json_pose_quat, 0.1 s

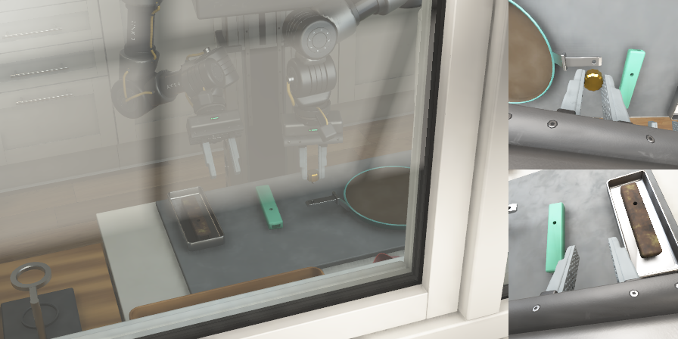R 412 -169 82, 76 7 -64, 10 -100 0, 40. L 527 -11 126, 0 1 -100, -13 -99 -1, 22. Camera 1884 -330 1003, -84 13 -53, 17 98 -4
{"right": {"position": [0.412, -0.169, 0.082], "rotation": [0.020, -0.906, -0.044, -0.421], "gripper": 0.040}, "left": {"position": [0.527, -0.011, 0.126], "rotation": [0.005, -0.998, 0.064, 0.002], "gripper": 0.022}}

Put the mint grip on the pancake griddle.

{"right": {"position": [0.406, -0.140, 0.074], "rotation": [0.011, -0.905, -0.029, -0.425]}, "left": {"position": [0.527, -0.011, 0.125], "gripper": 0.013}}
